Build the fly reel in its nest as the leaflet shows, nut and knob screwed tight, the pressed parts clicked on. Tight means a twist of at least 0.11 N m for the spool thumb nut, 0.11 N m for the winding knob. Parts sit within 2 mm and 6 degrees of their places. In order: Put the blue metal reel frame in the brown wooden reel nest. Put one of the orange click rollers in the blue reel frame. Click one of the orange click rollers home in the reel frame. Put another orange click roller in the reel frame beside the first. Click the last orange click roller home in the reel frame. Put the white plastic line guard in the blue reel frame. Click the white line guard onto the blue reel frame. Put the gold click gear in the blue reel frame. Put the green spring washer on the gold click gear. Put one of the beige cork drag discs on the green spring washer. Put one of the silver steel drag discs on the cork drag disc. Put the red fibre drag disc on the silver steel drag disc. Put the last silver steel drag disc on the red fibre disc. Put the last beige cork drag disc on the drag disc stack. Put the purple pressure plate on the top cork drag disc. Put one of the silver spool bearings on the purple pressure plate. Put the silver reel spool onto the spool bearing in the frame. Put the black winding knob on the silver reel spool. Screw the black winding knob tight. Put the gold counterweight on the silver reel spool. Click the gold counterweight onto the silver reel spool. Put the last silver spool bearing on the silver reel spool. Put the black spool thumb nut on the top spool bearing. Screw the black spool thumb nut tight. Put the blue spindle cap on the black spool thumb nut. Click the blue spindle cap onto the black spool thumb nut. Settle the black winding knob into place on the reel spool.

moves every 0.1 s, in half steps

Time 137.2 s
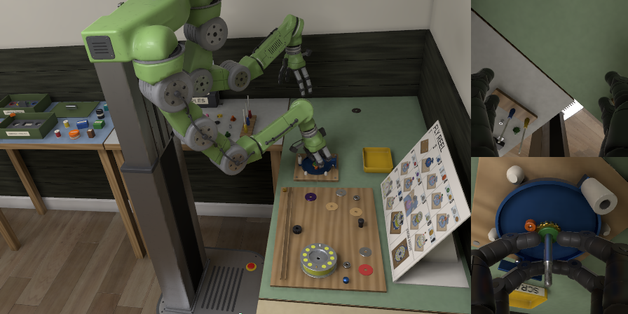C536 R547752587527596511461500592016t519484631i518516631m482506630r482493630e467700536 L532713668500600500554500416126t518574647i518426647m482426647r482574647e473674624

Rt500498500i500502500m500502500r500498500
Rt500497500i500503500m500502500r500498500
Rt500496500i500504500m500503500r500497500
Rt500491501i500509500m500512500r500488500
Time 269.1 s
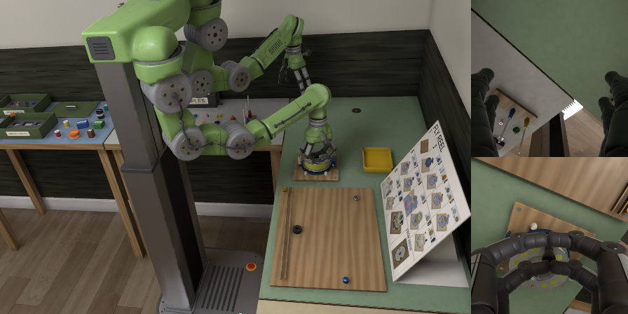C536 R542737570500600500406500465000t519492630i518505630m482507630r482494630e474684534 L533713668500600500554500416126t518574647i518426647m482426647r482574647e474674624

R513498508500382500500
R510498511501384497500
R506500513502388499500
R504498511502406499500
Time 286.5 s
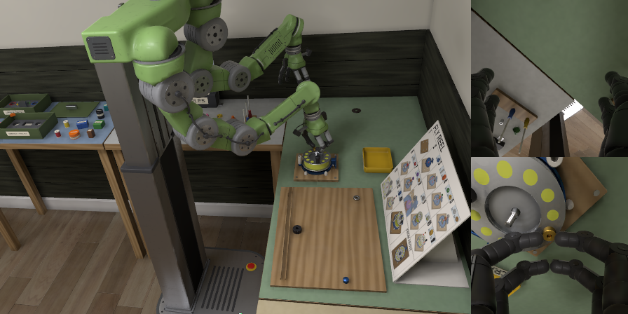C536 R547743598517598510448500586011t519486631i518513630m482507631r482492631e475689544 L532713668500600500554500416126t518574647i518426647m482426647r482574647e474674624

Rt500502499i500497499m500498498r500502498
Rt500505497i500492497m500495496r500505496
R497494499t500505498i500493498
R497490499m500496498r500504498
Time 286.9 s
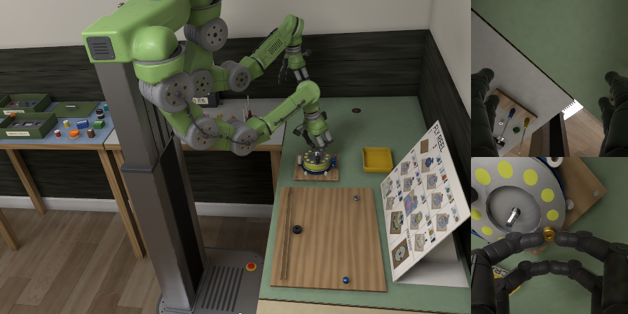C536 R547742597517598510448500586009t519488630i518513631m482506629r482494629e475689544 L532713668500600500554500416126t518574647i518426647m482426647r482574647e474674624

Ri500493497
R499494498i500493496m500495498r500505498
Rt500506497i500491495m500494497r500506497
Ri500490495m500493497r500507497
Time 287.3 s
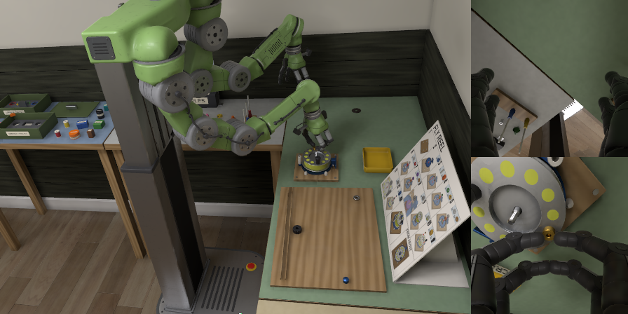C536 R547741597517598510448500586009t519488631i518512631m482506630r482494630e475689544 L532713668500600500554500416126t518574647i518426647m482426647r482574647e474674624

R497500499t500507496i500489494m500492496r500508496
R497502499i500488494m500492495r500509495
R497506499i500490494m500492495r500508495
R497506499t500503498i500495497m500497498r500503498
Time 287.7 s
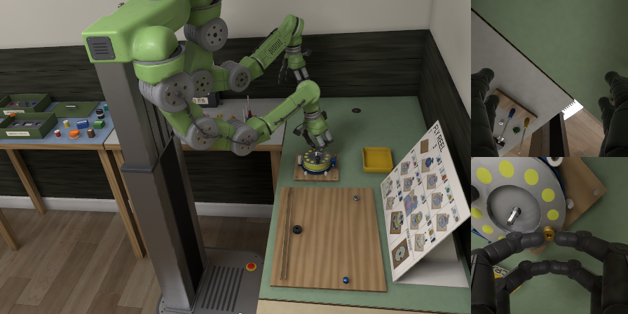C536 R547742597517598510448500586009t519488631i518513631m482506630r482494630e475689544 L532713668500600500554500416126t518574647i518426647m482426647r482574647e474674624

Rt500499500i500500499m500501500r500499500
Rt500498501i500501500
Rt500497501i500502500m500502500r500498500
Rt500497500i500503500m500502500r500498500
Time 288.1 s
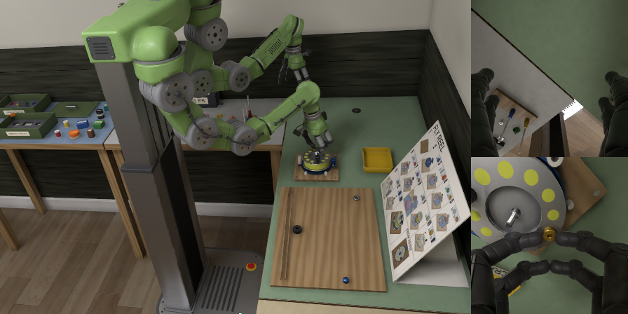C536 R547743597517598510448500586012t519486631i518514631m482508630r482492630e475689544 L532713668500600500554500416126t518574647i518426647m482426647r482574647e474674624

Rt500495500i500505500m500505500r500495500
Rt500497500m500508500r500492500
Rt500499499i500501499
hold
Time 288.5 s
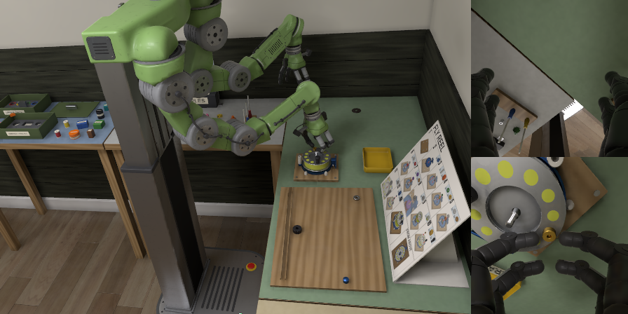C536 R547743597517598510448500586019t519483631i518518631m482515630r482485630e475689544 L532713668500600500554500416126t518574647i518426647m482426647r482574647e474674624

Rt500501500
Ri500499500
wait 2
R499478496
R504458486t499497499i500503500m500503500r500497500
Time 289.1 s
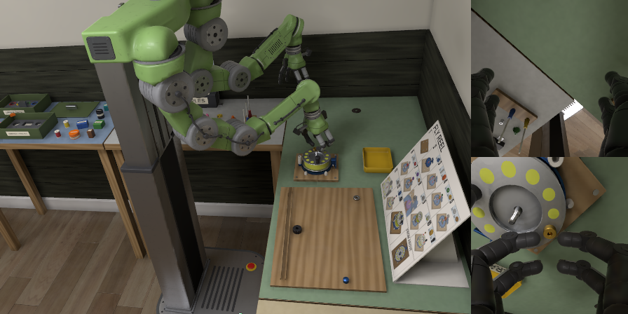C536 R548740597517598511448500585017t519483631i518517630m482516630r482484630e475689544 L533713668500600500554500416126t518574647i518426647m482426647r482574647e474674624

R517456456501498497500t499493499i500507500m500508500r500493500
R529470423501498496500t500494500r500493500
R539494403503498495500
R543514395503496495500
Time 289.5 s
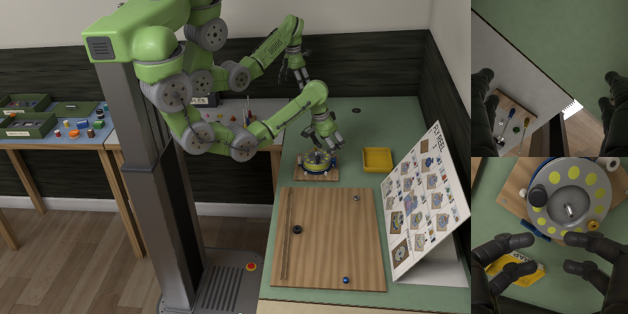C536 R555736581520597512447500585030t519477631i518523630m482523630r482477630e476690538 L532713668500600500554500416126t518574647i518426647m482426647r482574647e474674624

R543526393503496495500
R543526393503498495500
R543528395503498495500
R543526395503496495500
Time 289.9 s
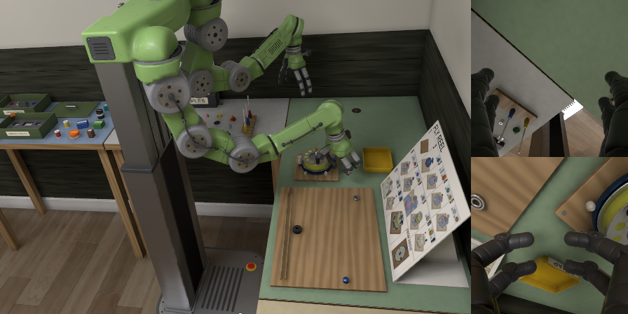C536 R563741562522596515445500583031t519477631i518523630m482524630r482477630e477692528 L533713668500600500554500416126t518574647i518426647m482426647r482574647e474674624

R541524396504496492500
R539524403
R530520420503500495500
R523512442
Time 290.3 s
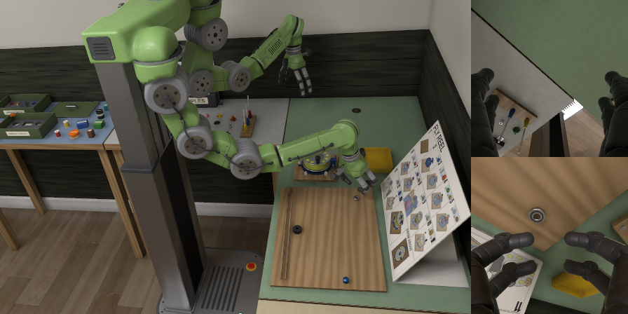C536 R572747541525595518443499582031t519477631i518523630m482524630r482477630e480693520 L533713668500600500554500416126t518574647i518426647m482426647r482574647e474674624

R509506470
R501500491499498498500
R497498499
hold
